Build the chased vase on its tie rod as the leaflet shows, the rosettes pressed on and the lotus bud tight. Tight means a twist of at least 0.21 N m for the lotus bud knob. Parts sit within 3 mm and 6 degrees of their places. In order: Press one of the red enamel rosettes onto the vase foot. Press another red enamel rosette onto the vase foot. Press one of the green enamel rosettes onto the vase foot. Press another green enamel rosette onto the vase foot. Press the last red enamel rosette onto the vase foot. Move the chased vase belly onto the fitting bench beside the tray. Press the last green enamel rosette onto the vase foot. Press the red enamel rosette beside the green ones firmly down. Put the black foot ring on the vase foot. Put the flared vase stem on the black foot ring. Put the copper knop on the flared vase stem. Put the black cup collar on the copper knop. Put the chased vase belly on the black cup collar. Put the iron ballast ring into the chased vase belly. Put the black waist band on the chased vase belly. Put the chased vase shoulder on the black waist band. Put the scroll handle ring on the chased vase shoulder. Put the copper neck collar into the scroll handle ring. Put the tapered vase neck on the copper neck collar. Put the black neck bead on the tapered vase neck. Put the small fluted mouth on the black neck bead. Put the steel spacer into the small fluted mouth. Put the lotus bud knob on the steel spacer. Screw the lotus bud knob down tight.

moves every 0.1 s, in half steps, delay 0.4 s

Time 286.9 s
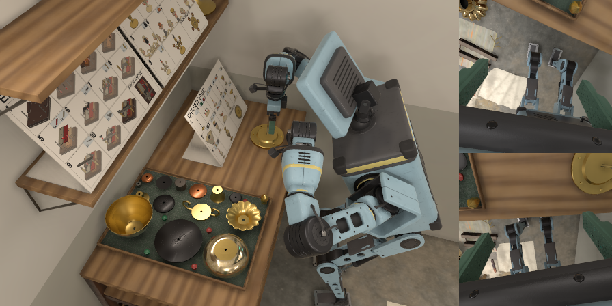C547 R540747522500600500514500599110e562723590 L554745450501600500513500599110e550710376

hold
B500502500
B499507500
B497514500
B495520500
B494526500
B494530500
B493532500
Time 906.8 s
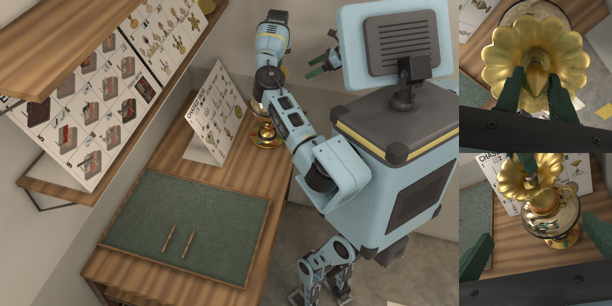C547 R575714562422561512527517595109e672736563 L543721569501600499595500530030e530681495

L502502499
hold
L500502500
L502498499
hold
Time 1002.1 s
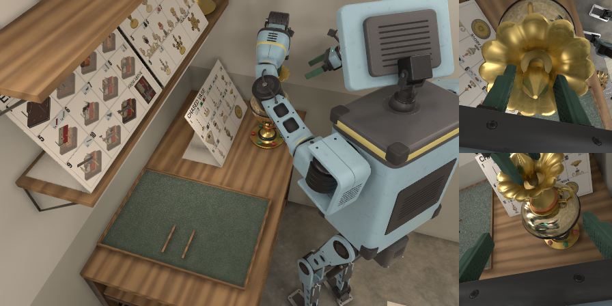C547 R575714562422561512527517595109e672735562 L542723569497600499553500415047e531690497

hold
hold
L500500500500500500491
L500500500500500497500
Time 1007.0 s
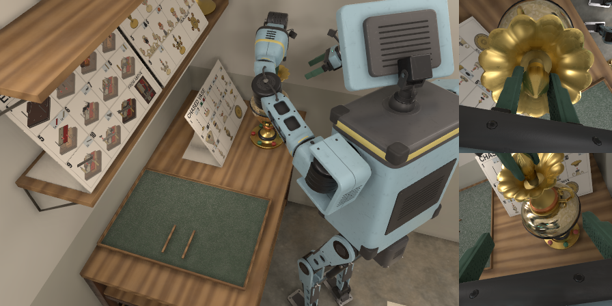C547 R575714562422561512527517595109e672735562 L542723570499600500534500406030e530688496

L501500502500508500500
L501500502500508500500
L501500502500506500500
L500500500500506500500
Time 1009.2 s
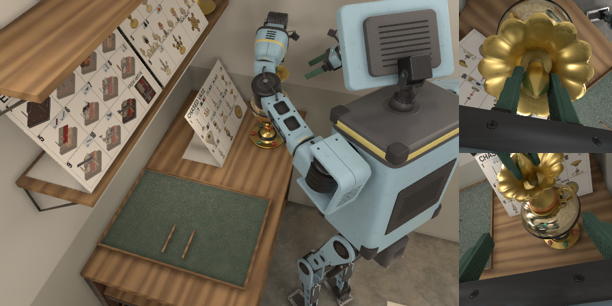C547 R576714562422561512527517595109e672735562 L542723570499600500517500401030e530688496

L500500500500508500500
L500500500500510500500
L500500500500510500500
L500500500500508500500
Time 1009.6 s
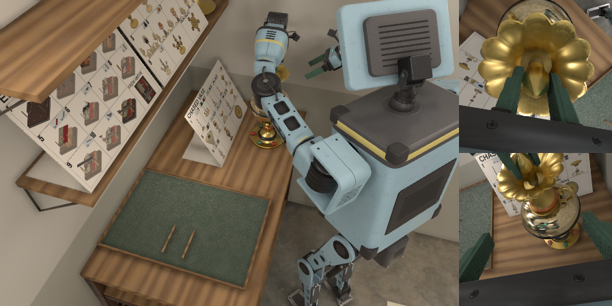C547 R576714562422561512527517595109e672735562 L542723570499600500511500401030e530688496

L500500500500508500500
L500500500500510500500
L500500500500510500500
L500500500500508500500
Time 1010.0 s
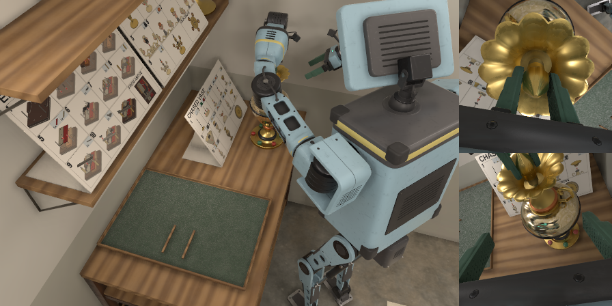C547 R576714562422561512527517595109e672735562 L542723570499600500506500400030e530688496

L500500500500508500500
L500500500500510500500
L500500500500510500500
L500500500500510500500
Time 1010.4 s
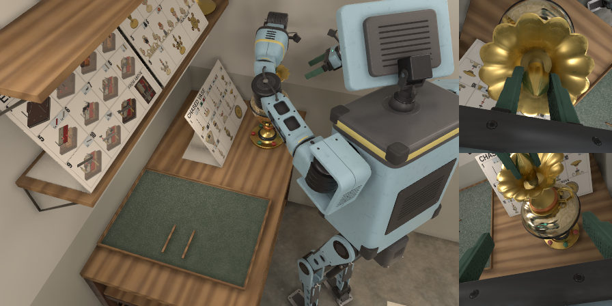C547 R576714562422561512527517595109e672735562 L542723570499600500500500400030e530688496

L500500500500508500500
L500500500500508500500
L500500500500510500500
L500500500500510500500
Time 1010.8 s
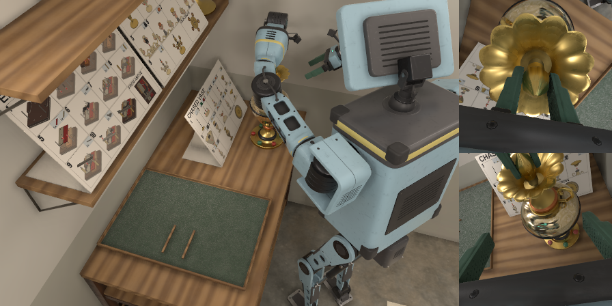C547 R576714562422561512527517595109e672735562 L542723570499600500493500400030e530688496

L500500500500508500500
L500500500500508500500
L500500500500510500500
L500500500500510500500
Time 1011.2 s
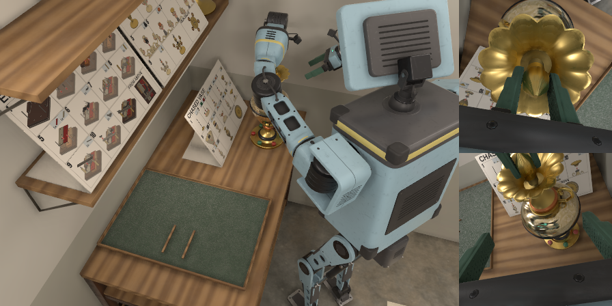C547 R576714562422561512527517595109e672735562 L542723570499600500487500401030e530688496

hold
hold
L500500500500506500500
L500498500500512500500
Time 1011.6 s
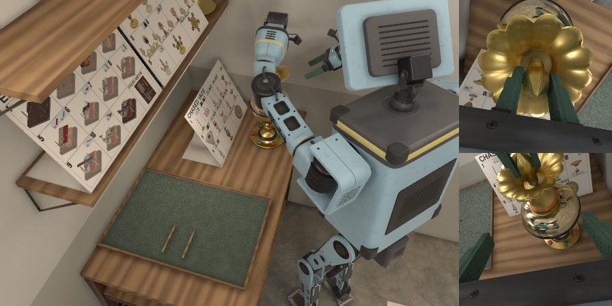C547 R576714562422561512527517595109e672735562 L542723570499600500482500402030e530688496

L500500500500514500500e500492500
L500500500500514500500
L500500500500512500500
L500500500500512500500
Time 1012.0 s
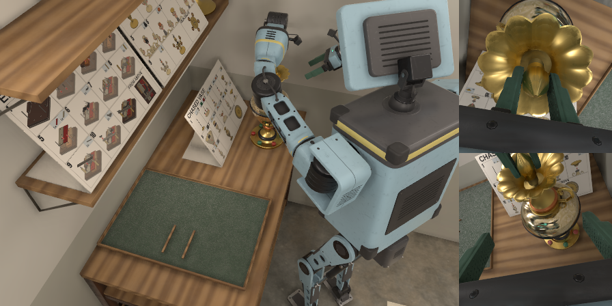C547 R576714562422561512527517595109e672735562 L542723570499600500478500403030e530688496

L500500500500514500500
L500500500500514500500
L500500500500514500500
L500500500500514500500
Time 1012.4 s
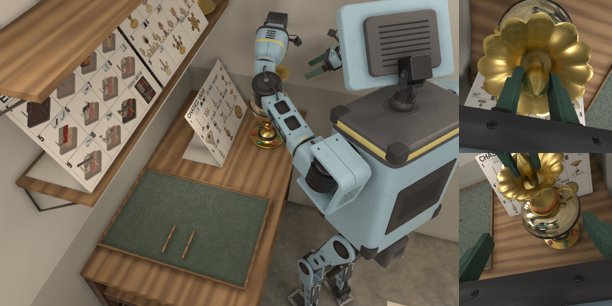C547 R576714562422561512527517595109e672735562 L542723570499600500469500405030e530687496

L500500500500514500500
L500500500500512500500
L500500500500512500500
L500500500500514500500
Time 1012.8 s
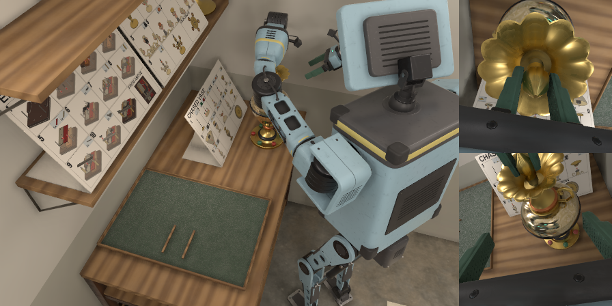C547 R576714562422561512527517595109e672735562 L542723570499600501460500408030e530687496

L500500500500514500500
L500500500500514500500
L500500500500510500500
L500500500500508500500
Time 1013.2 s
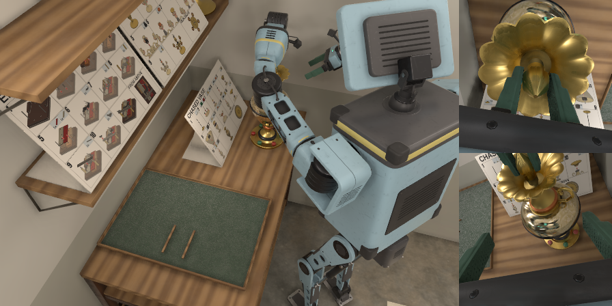C547 R576714562422561512527517595109e672735562 L542723570499600501453500412030e530687496

L500500500500506500500
L500500500500506500500
L500500500500506500500
L500500500500506500500
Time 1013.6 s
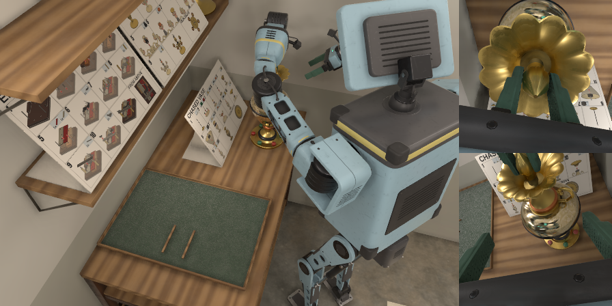C547 R576714562422561512527517595109e672735562 L542723570499600501447500415030e530687496

L500500500500506500500
L500500500500506500500
L500500500500506500500
L500500500500506500500
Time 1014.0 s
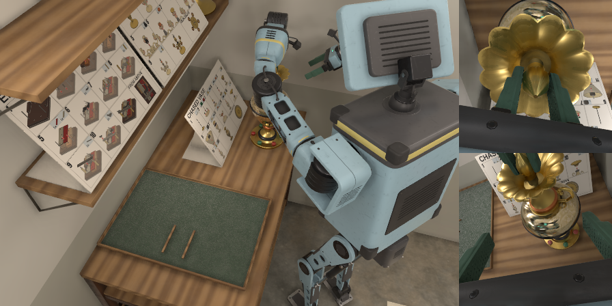C547 R576714562422561512527517595109e672735562 L542723570499600501445500417030e530687496

hold
L500500500500506500500
hold
hold
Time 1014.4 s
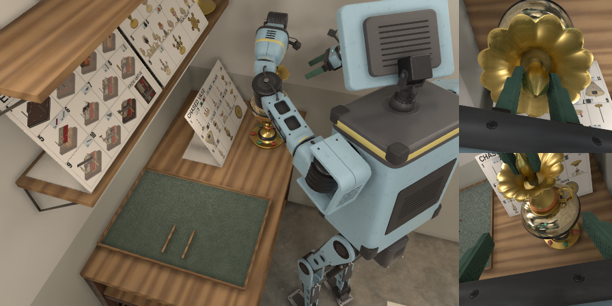C547 R576714562422561512527517595109e672735562 L542723570499600501442500419030e530687496

hold
hold
hold
hold
